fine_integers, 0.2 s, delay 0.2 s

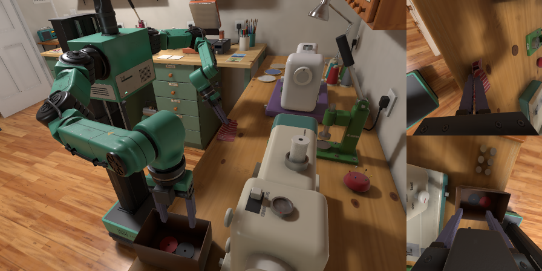R 514 -427 898, 0 0 -100, -99 -14 0, 56. L 430 162 801, 54 -6 -84, 80 -26 54, 3. Camera 715 -684 1330, -36 75 -56, 92 39 -7
51385,-42692,89810,23689,-20625,-49,5578,43006,16175,80087,21506,16148,5822,306

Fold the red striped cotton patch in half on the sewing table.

51389,-42689,89820,23693,-20625,-47,5578,42160,17073,78226,20153,17673,5237,588
